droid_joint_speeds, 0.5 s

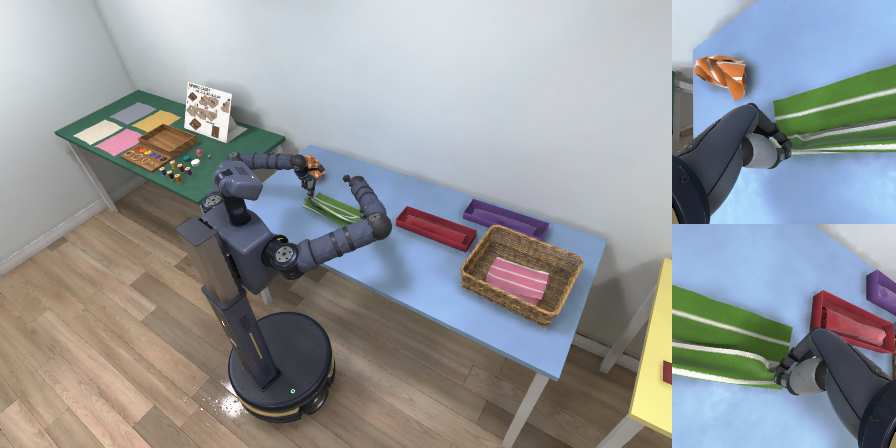R joints 106 36 -107 98 85 -76 76, 546 -147 81, -34 8 -94, 91 -23 -35, 0, tips 14 38 125, 17 52 126, 7 44 67, -10 42 60, -21 41 54. L joints 90 43 -86 107 74 -93 89, 514 168 79, -31 -16 -94, -84 -42 35, 0, tips 10 -42 124, 17 -52 126, 7 -45 62, -10 -43 56, -22 -42 51. Torso joints 578. Base. Camera -433 -1072 1336, 48 55 -69, 68 -72 -10

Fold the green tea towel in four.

[-0.01, 0.00, 0.01, -0.02, 0.05, -0.02, -0.04, 1.00, 0.000, 0.000, 0.000, 0.000, 0.000, 0.000, 0.000, 0.000, 0.000, 0.000, 0.000, 0.000, 0.000, 0.000, 0.000, 0.00, 0.01, 0.01, -0.01, 0.04, 0.00, -0.03, 1.00, 0.000, 0.000, 0.000, 0.000, 0.000, 0.000, 0.000, 0.000, 0.000, 0.000, 0.000, 0.000, 0.000, 0.000, 0.000, 0.000, 0.000, 0.000, 0.000]
